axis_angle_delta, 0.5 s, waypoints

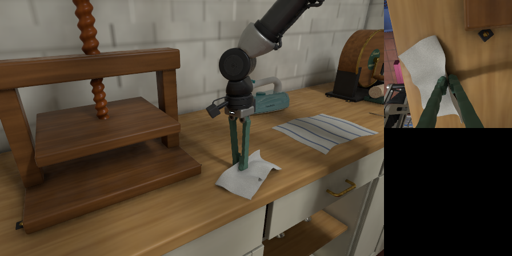R 353 -459 23, -2 8 -100, 13 -99 -9, 2. Camera 740 -28 372, -45 -80 -39, -87 50 -2

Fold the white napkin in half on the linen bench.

position: 8.1 1.8 -0.1; rotation: -0.28 -0.07 -0.96 15.6; gripper: 0.5
